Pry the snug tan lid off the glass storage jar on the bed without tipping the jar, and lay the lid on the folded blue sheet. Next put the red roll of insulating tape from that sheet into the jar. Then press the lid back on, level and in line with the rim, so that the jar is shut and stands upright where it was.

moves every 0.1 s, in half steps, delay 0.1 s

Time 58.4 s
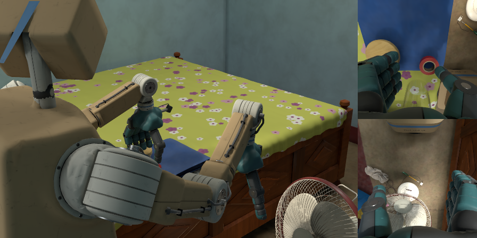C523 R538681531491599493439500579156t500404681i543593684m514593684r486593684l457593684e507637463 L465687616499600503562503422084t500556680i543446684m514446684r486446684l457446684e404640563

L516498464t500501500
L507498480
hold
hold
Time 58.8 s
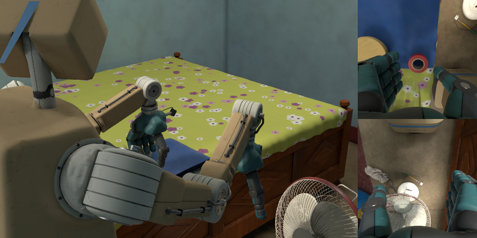C523 R538681531492599493439500579156t500404681i543593684m514593684r486593684l457593684e506637463 L468687612499600502562502422083t500555680i543446684m514446684r486446684l457446684e405642561

Lt500502500
L499498496
L499508496
L500520497
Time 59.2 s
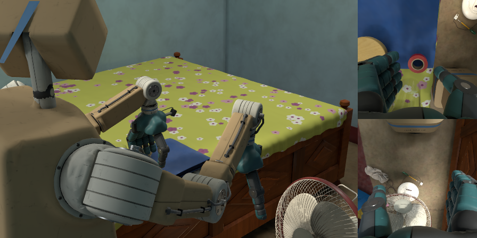C523 R538681531492599493439500579156t500404681i543593684m514593684r486593684l457593684e506637463 L468688611499600501562502422085t500557680i543446684m514446684r486446684l457446684e405643561

L500528497
L499530496
L499526496
L499520498
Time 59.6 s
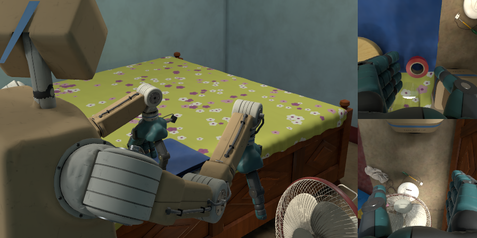C523 R538681531492599493439500579156t500404681i543593684m514593684r486593684l457593684e506637463 L468695611499600501562501422085t500557680i543446684m514446684r486446684l457446684e405645559

L499512498
L499504498
hold
hold
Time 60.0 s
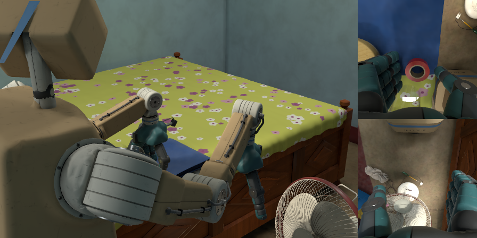C523 R538681531492599493439500579156t500404681i543593684m514593684r486593684l457593684e506637463 L468698611499600501562501422085t500557680i543446684m514446684r486446684l457446684e406646558

Lt500497500i500503500m500503500r500503500l500503500
L499498496t500491500i500508500m500508500r500508500l500508500
Lt500488500i500512500m500512500r500512500l500512500
Lt500488500i500512500m500512500r500512500l500512500
Lt500488500i500512500m500512500r500512500l500512500
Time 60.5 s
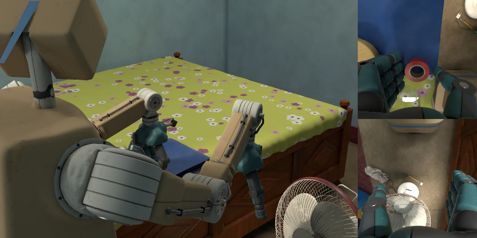C523 R538681531492599493439500579156t500404681i543593684m514593684r486593684l457593684e506637463 L468698611499600501562502422066t500548680i543456684m514456684r486456684l457456684e405646558

Lt500497500i500501500m500501500r500501500l500501500
Lt500496499i500500499m500500499r500500499l500500499
hold
hold
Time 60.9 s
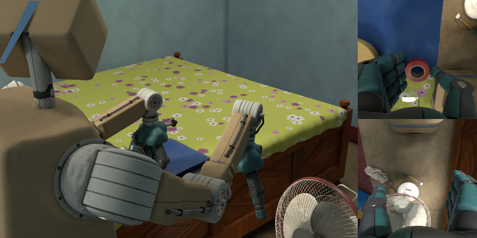C523 R538681531492599493439500579156t500404681i543593684m514593684r486593684l457593684e506637463 L468698611500600501562501422060t500545680i543459683m514459683r486459683l457459683e406646558

hold
hold
hold
hold
Lt500497500
hold
hold
hold
hold
hold
hold
hold
hold
hold
L497496500
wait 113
L497496500504500502500
L499494498505500504500
hold
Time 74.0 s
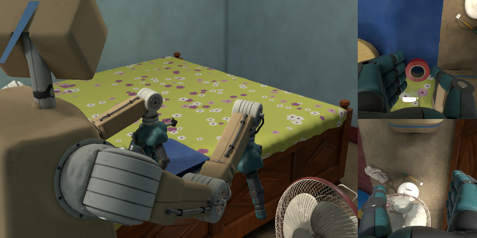C523 R538681531492599493439500579156t500404681i543593684m514593684r486593684l457593684e506637463 L468698611499600503562503421060t500546680i543459683m514459683r486459683l457459683e406646558

hold
hold
L497496500
hold
Lt500496499i500501500m500501500r500501500l500501500
